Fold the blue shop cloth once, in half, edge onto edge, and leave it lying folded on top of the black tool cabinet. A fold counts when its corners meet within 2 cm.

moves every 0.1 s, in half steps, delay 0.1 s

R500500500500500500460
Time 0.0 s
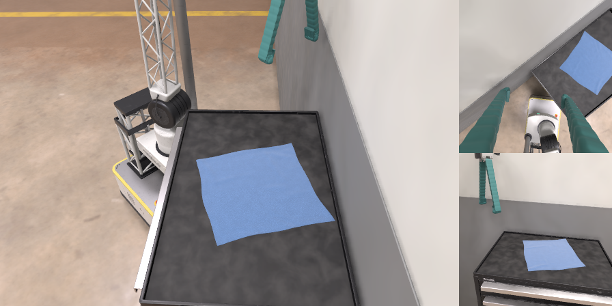C544 R545625498500600500425500434190e434545558

R499504488500502500460
R497512472500506500460
R496522452500510500500
R495528436500514500500
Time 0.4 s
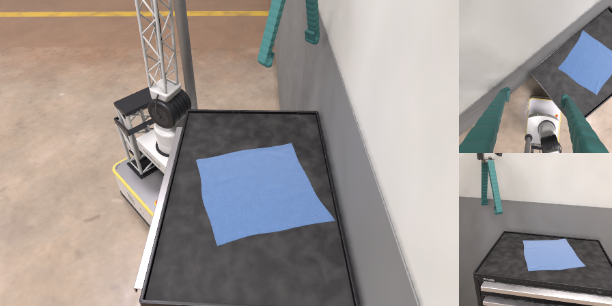C544 R545627494500600501423501437187e435545557

R495536422498516500460
R492540414496518500460
R492544410496518502460
R492548408496520502460
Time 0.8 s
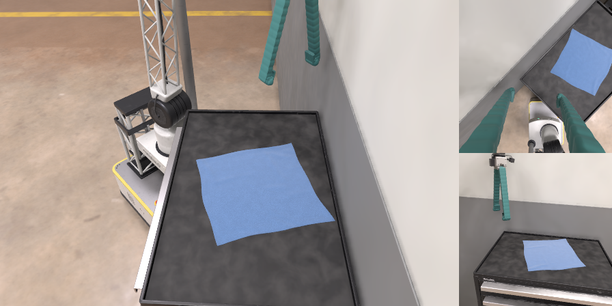C544 R543635477501600502416502446153e440546553

R492552408496520502460
R490552412494520500460
R494558416494518500460
R492560420494518500460
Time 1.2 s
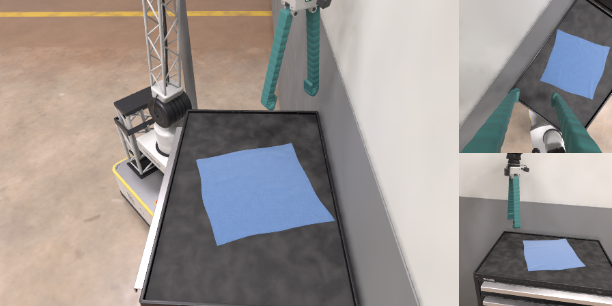C544 R542646458501600502409501459117e446547544

R495570426496520502460
R493572438496520502460
R496572456496516500460
R497562472494512500460
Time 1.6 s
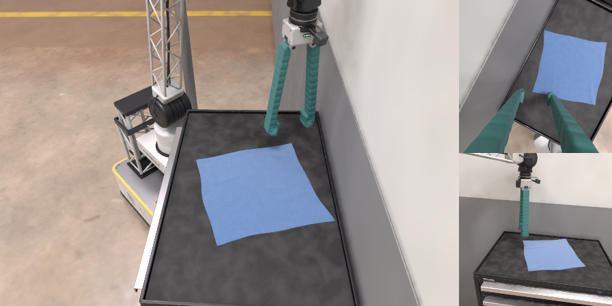C544 R541661444500600502404500472081e452549536

R499550486496510500460
R500536496496508500468
R500520498
hold
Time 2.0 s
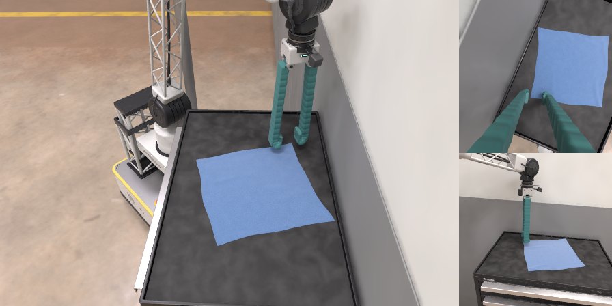C544 R540670441500600500402500479045e453549534

hold
hold
hold
R500506500
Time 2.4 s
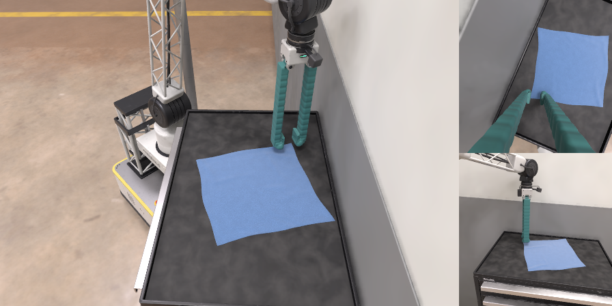C544 R540671441500600500402500479036e453549534

R498510500
R498512500
R500510500
R500510500
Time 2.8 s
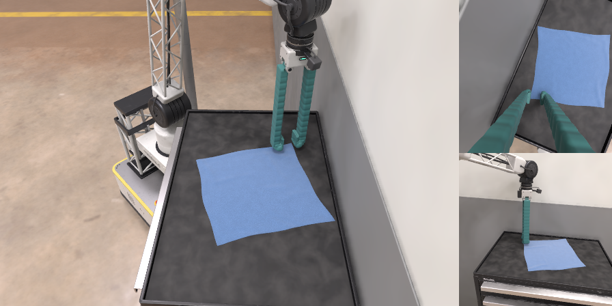C544 R540673441500600500402500479036e453549534

R500512500
R500512500
R500512500
R500500500
